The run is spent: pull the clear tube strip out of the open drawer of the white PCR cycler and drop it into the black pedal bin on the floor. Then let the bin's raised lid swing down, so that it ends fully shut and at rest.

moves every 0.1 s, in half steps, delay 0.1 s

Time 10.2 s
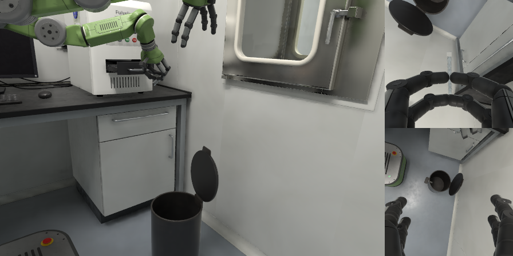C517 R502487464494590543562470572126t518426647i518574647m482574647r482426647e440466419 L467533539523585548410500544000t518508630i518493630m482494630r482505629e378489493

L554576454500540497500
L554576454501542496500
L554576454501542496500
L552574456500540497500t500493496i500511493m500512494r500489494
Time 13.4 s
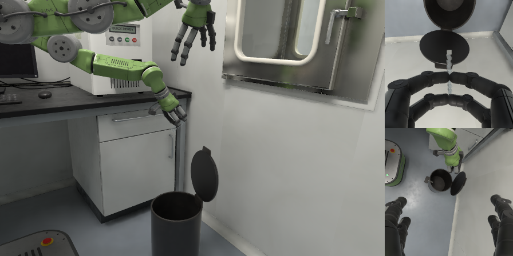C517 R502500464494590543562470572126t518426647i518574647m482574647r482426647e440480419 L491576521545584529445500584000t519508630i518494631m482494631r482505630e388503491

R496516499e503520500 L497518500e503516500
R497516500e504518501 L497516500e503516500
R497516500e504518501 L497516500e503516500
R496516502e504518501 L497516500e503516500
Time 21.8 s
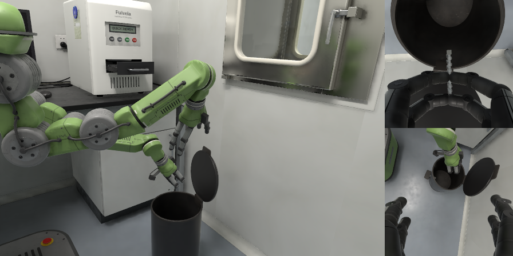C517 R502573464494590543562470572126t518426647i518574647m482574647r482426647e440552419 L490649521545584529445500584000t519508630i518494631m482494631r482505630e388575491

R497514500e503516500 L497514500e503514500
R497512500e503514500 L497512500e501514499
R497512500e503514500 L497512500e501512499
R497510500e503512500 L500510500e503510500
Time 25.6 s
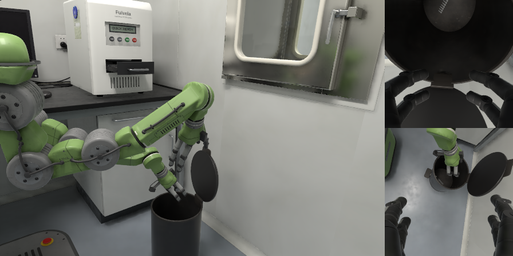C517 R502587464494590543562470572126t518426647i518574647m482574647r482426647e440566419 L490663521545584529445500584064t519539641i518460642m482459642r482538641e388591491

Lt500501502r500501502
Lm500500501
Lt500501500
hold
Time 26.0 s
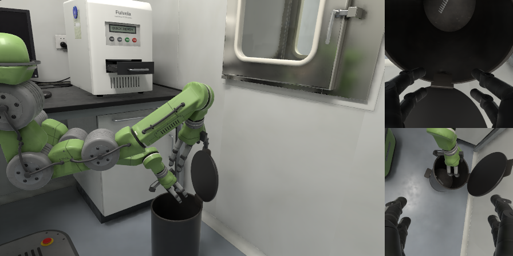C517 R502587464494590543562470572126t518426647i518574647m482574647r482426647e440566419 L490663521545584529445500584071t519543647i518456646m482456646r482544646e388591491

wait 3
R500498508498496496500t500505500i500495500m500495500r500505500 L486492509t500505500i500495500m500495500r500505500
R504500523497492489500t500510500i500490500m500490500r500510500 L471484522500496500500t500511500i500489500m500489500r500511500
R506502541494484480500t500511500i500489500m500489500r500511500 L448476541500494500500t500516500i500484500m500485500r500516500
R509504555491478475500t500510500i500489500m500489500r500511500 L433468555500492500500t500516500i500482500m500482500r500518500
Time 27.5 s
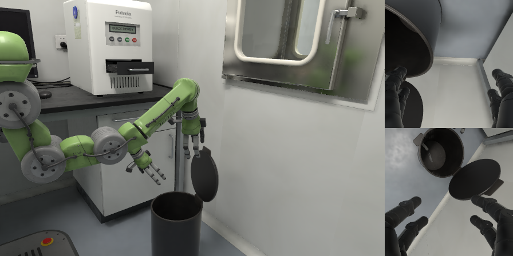C517 R508590491519593531517465592075t518451647i518542647m482542647r482458647e440570435 L455652549540585534434500575126t519575646i518426647m482426646r482574647e360601496

R513506562490476469500t500509500i500488500m500488500r500512500 L442490547500492503500
R513506562490476469500t500509500i500487500m500487500r500513500 L461494530
R512506560490476469500t500512500i500494500m500494500r500506500 L482496513501498501500
R511508562492474471500t500512499i500494499m500494499r500506499 L493498504
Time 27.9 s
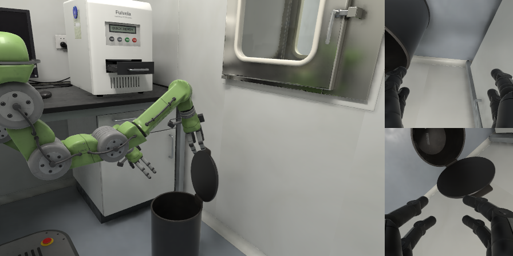C517 R511592504532590530493471595050t518462647i518528647m482528647r482472647e438571442 L443650558538586536431500572126t519574647i518426647m482426646r482574647e353603496

R512506560492474471500t500513499
R512506560490476469500t500505498i500489497m500489497r500511497
R512508560490476469500t500501500i500499500m500499500r500501500
R512508560492474471500t500502500i500498500m500498500r500502500
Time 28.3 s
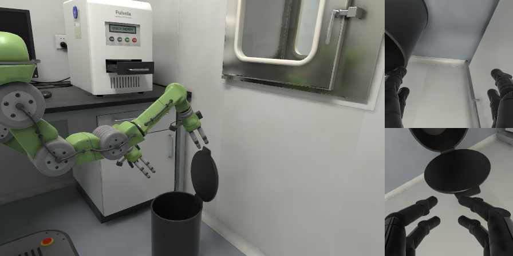C517 R514593517545584531471481594029t518476646i518521646m482521646r482479646e436573448 L442650559537586536430500572126t519574647i518426647m482426646r482574647e353603496

R515508560492474471500t500511497i500489496m500489496r500511496
R520506557491476472500t500500501i500502501m500502501r500498501
R537508557494482478500t500499501
R558512555497488486500
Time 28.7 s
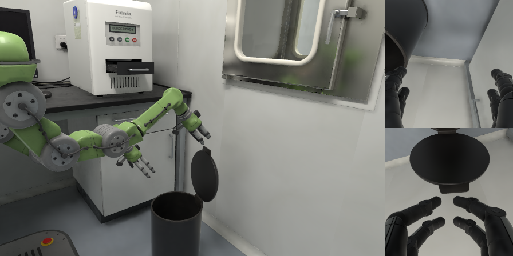C517 R518595530555576534452495588016t518482645i518514644m482514644r482486644e435573454 L442650559537586536430500572126t519574647i518426647m482426646r482574647e353603496

R567530546500494492500i500504501m500504501r500496501
R565550536
R556566528
R540566521
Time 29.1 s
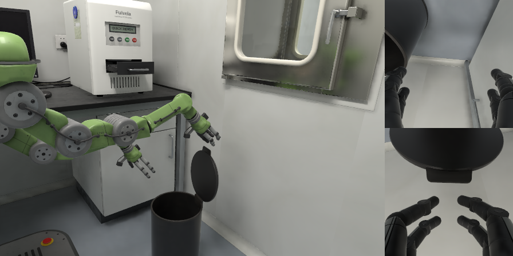C517 R530601540558573536447500585027t518478646i518521647m482521647r482479647e443565461 L442650559537586536430500572126t519574647i518426647m482426646r482574647e353603496

R501546501
R461516480
R434500465
R425492460
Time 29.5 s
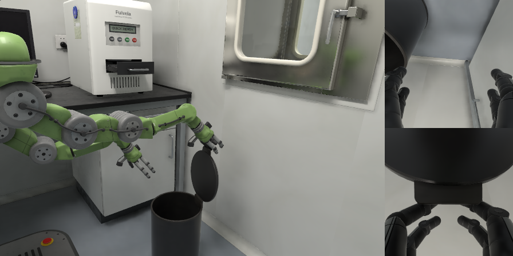C517 R532611542558573536447500585028t518478646i518522647m482522647r482478647e444566462 L442651559537586536430500572126t519574647i518426647m482426646r482574647e353603496

R425496457
R426500459
R427508461
R427512461
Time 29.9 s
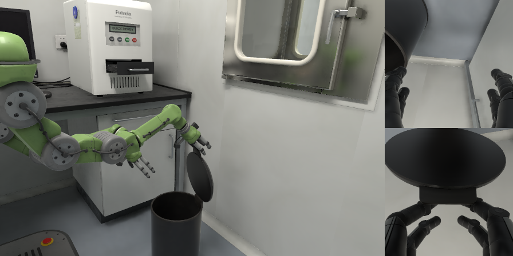C517 R517610534558572537447500585028t518478646i518522647m482522647r482478647e432581453 L442650559537586536430500572126t519574647i518426647m482426646r482574647e353603496

R427520461
R428522460t500497500i500502500m500503500r500497500
R429520459t500492500i500508500m500509500r500491500
R433506454t500487500i500514500m500514500r500486500
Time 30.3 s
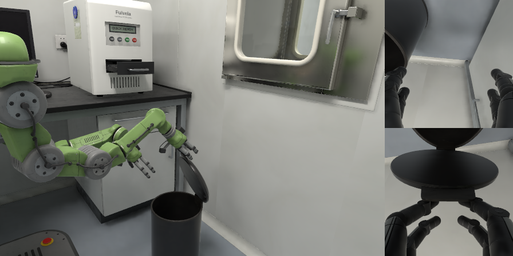C517 R501613526558572537447500585029t518477646i518522647m482522647r482478647e421591444 L442650559537586536430500572126t519574647i518426647m482426646r482574647e353603496

R444474442t500484500i500517500m500517500r500483500
R455440434t500482500i500518500m500518500r500482500
R464422430t500482500i500519500m500519500r500481500
R468426435t500482500i500519500m500519500r500481500
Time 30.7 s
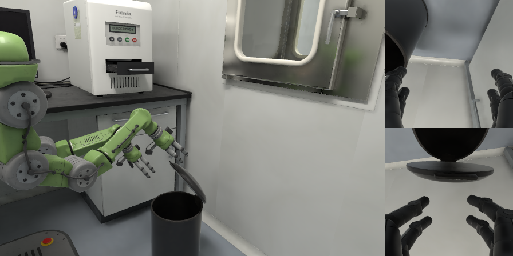C517 R490608515558572537447500585064t518460647i518539647m482539647r482461647e413595434 L442650559537586536430500572126t519574647i518426647m482426646r482574647e353603496

R477442451t500481500i500519499m500519499r500481499
R485462467t500485500i500519499m500518499r500481499
R494482483t500487500i500517499m500517499r500483499
R498494493t500492501
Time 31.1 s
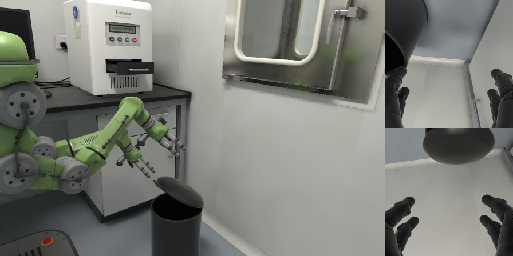C517 R484596505558572537447500585110t518436647i518563647m482563647r482437647e410593430 L442650559537586536430500572126t519574647i518426647m482426646r482574647e353603496

Rr500495500
Rt500495499
Rt500498499
hold
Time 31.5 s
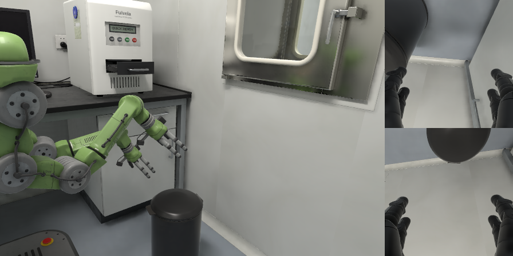C517 R484596504558573536447500585126t518427647i518574646m482574646r482426646e410593430 L442650559537586536430500572126t519574647i518426647m482426646r482574647e353603496

R499498499
R497498497 L501498499
hold
hold
hold
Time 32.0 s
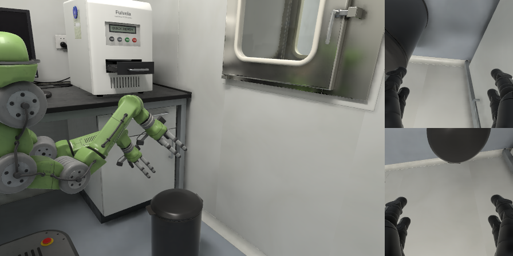C517 R484595504558573536447500585126t518426647i518574646m482574646r482426646e410593429 L442650559537586536430500572126t519574647i518426647m482426646r482574647e353603496

hold
hold
hold
hold
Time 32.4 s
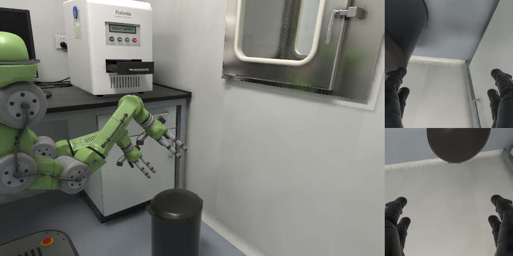C517 R484595504558573536447500585126t518426647i518574646m482574646r482426646e410593429 L442650559537586536430500572126t519574647i518426647m482426646r482574647e353603496

hold
hold
hold
hold
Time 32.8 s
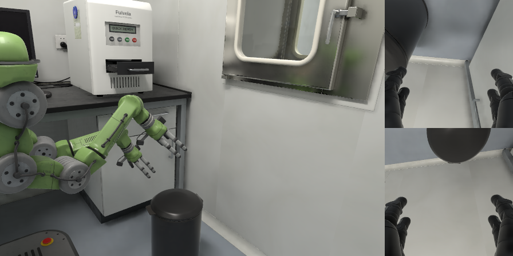C517 R484595504558573536447500585126t518426647i518574646m482574646r482426646e410593429 L442650559537586536430500572126t519574647i518426647m482426646r482574647e353603496

done
